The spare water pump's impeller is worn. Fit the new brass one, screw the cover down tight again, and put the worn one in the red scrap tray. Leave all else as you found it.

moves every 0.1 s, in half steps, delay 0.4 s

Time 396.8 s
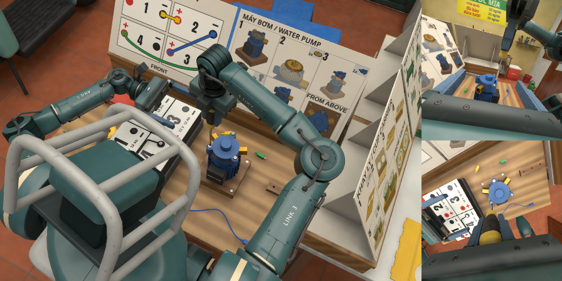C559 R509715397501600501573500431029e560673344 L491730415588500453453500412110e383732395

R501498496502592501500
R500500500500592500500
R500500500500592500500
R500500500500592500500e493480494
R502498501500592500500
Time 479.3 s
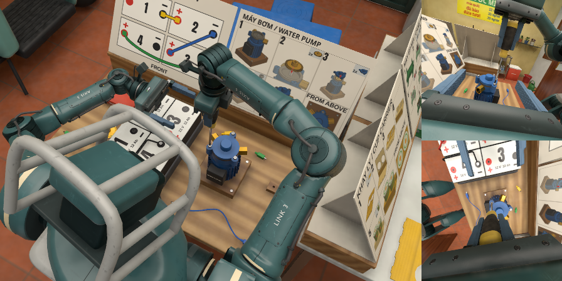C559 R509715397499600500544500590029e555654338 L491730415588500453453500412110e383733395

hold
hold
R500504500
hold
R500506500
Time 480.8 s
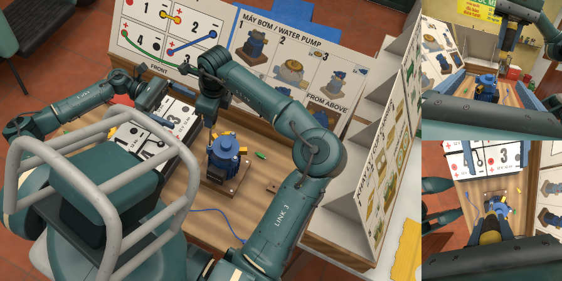C559 R509716397499600501528500596029e556656338 L490730415588500453453500412110e383733395

R500510500500440500500
R501508498500440500500
R501508498500440500500
R499508502498440499500
R499510502498440499500
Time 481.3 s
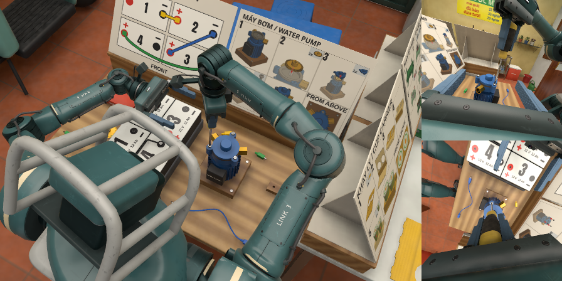C559 R509716397499600500480500598029e557659339 L490730415588500453453500412110e383733395

R501508498500442500500
R501508498500440500500
R501510498500440500500
R499510502498440499500
R499508502498440499500
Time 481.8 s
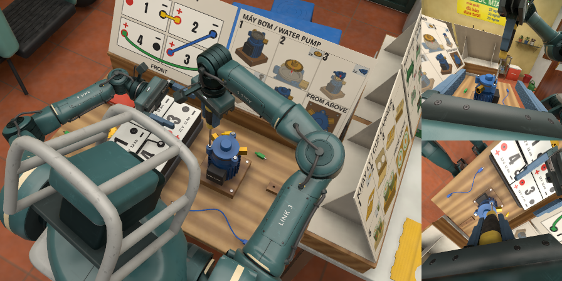C559 R509716397500600499432501574029e558662341 L490730415588500453453500412110e383733395

R501510502498440501500
R502508501499440502500
R500510500500440500500
R500508500500440500500
R500510500500440500500
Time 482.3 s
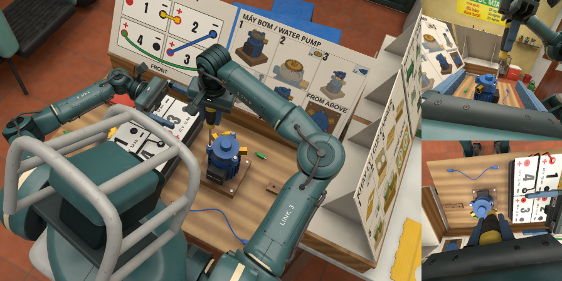C559 R509716397501600499404501528029e559665342 L490730415588500453453500412110e383733395

R500508500500440500500
R500508500500440500500
R500510500500440500500
R502510501499440502500
R502508501499440502500
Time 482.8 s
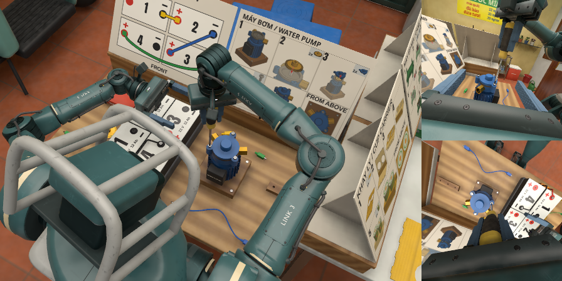C559 R509716397501600499403501475029e559668343 L490730415588500453453500412110e383733395

R499508502498440499500
R502510501500440500500
R500510500500440500500
R500508500500440500500
R499508502498440499500
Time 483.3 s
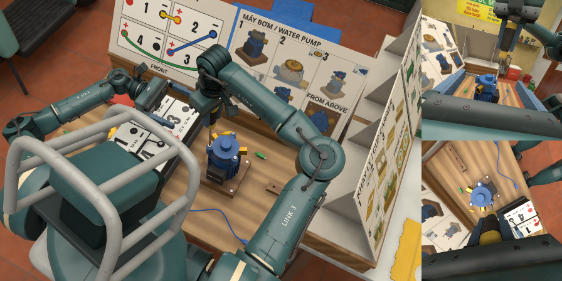C559 R509716397501600500434500425029e560671344 L491730415588500453453500412110e383733395

R499510502498440499500
R500510500500440500500
R500508500500440500500
R501508498500440500500
R499510502498440499500
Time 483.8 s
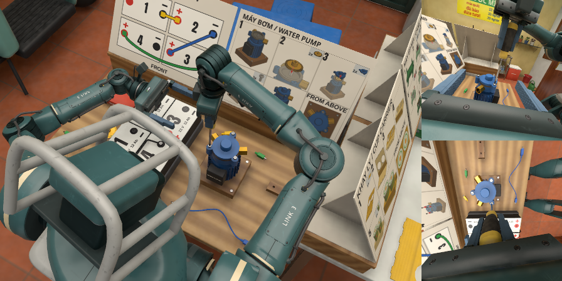C559 R509716397501600500477500403029e560673344 L490730415588500453453500412110e383733395

R499510502498440499500
R499510502498440499500
R504508501499440502500
R502508501499440502500
R500510500500440500500
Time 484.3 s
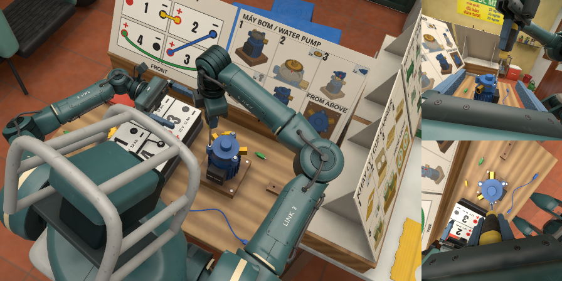C559 R509716397501600501536500407029e560675345 L490730415588500453453500412110e383733395

R498510499501440498500
R500510500500440500500
R499504502498454499500
R500498500498482499500
R501498498500502500500
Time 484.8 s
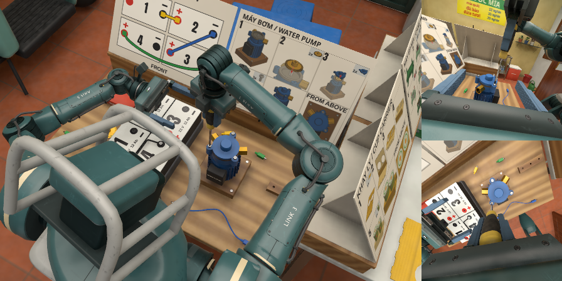C559 R509716397500600501576501435029e561677345 L491730415588500453453500412110e383733395

R500498500500508500500
R500496500500508500500
R500496500
R500494500
R500494500
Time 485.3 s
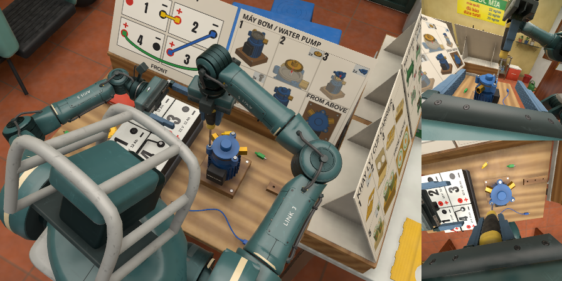C559 R509715397500600501591500459029e561678345 L490730415588500453453500412110e383733395

hold
hold
hold
R501486498e499506502
R502474494e501488496
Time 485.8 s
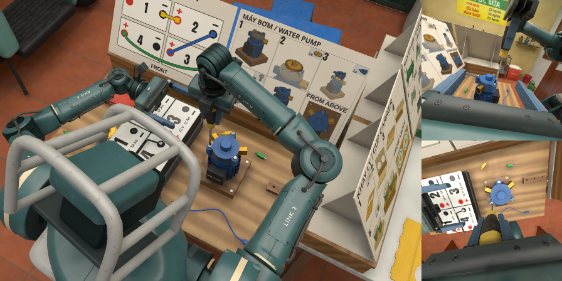C559 R509714397500600501590500456029e560677345 L491730415588500453453500412110e383733395

R504472485e508468484
R510474472e517458474
R515478452500502500500e529456460
R519482437e538462452 L500500500500500500497
R526484426498502501500 L501498498503502503500
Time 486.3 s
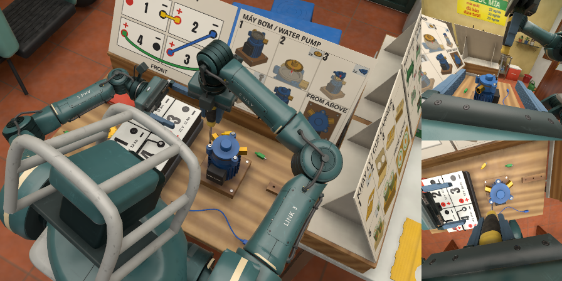C559 R509710396500600501590500456029e561674344 L491730415588500453453500412110e383733395

R530488417498502501500 L503496497507506504496
R531492413 L503496495514510504500
R530496417498502499500 L504496493519514505497
R533498424 L504494493523516506500
R533500430498502499500e541504439 L506494491525518509497
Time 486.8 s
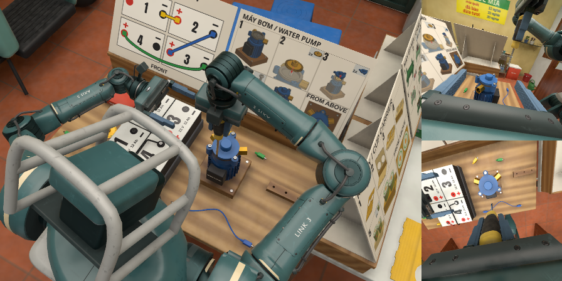C559 R514706381500600501589500454029e569667334 L491730415588502452452501412103e383732395

R536502433 L507494489525518509500
R536502435 L508494492525518507496
R538502434 L508498492527520507500
R540504434 L509498490527520509497
R543506433 L509498490525518509500
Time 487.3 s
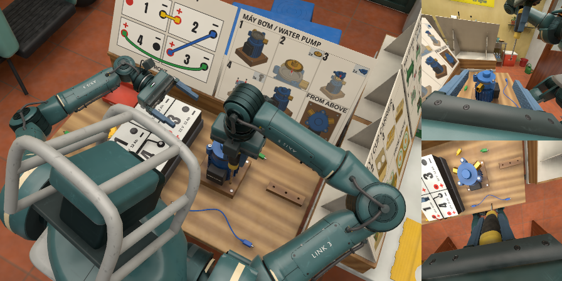C559 R523705360500600501588500453029e581668319 L492728413580516442440514421097e388729400

R542508435e528520417 L511500490525518509497
R544508437 L511502490525518507500
R546510438 L511502490525518507496
R548512436 L513502491527520509500
R549514439 L515502491527520509497
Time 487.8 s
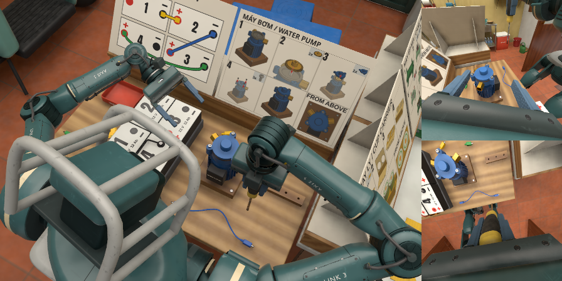C559 R533707343500600501588500453029e590672301 L494728410567536435426526438087e395724405

R548516444 L515502491525518507500
R541516453 L513504491525518507496
R531512463 L512504493527518509500
R524508473500500500500 L514504493527518509497
R512504487 L515504491525520507500
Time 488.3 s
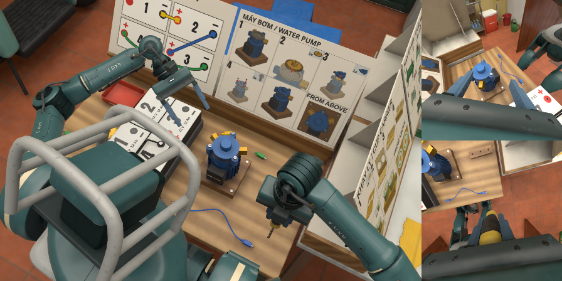C559 R547710325500600500588500453029e594683272 L498728408551558436414533461080e406717410

L515506491525520507497
L514506493525518509500
L515504491525518509496
L519506491527518507500
L519508491525518507497
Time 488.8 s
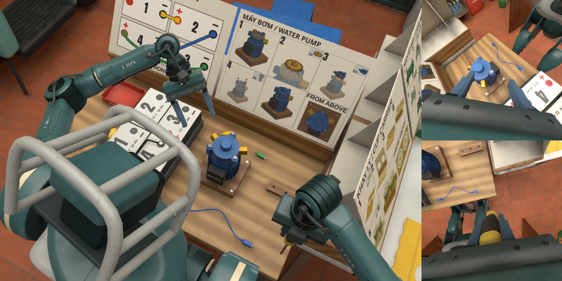C559 R552712319500600500588500453029e592687262 L502729406537574443407533483070e413712412

L521508491525520507500
L523508492525520507497
L523510492525518509500
L523512492525518509496
L525514490527518507500
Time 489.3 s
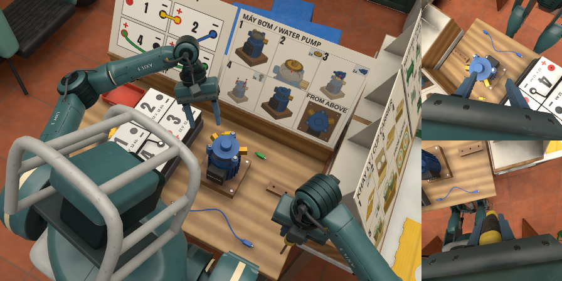C559 R552712319500600500588500453029e593687262 L506731403522587457404528506063e423707413

L527514491527518507497
L528514489525520507500
L529514491525518507496
L527514491523516506500
L525512492521516506497
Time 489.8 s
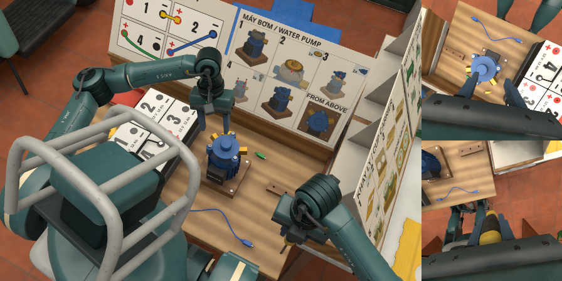C559 R552712319500600500588500453029e593687262 L513734401510597477405516528053e434702412

L519508493515512504500
L512506495510508503500
L506504500506504502500
hold
L500500500
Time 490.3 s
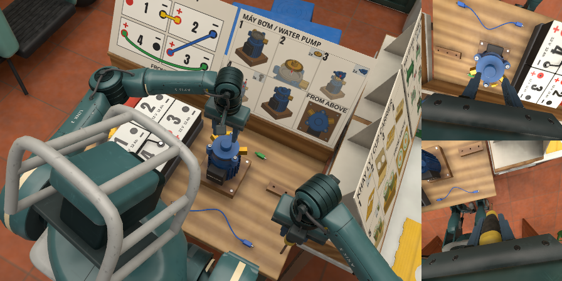C559 R552712319500600500588500453029e593687262 L520738398501600496411503545046e445698409

hold
L500500500500500500503
R502500501 L500504500
L500510500
R500500500 L498518499500498500495
L499522498500498500493
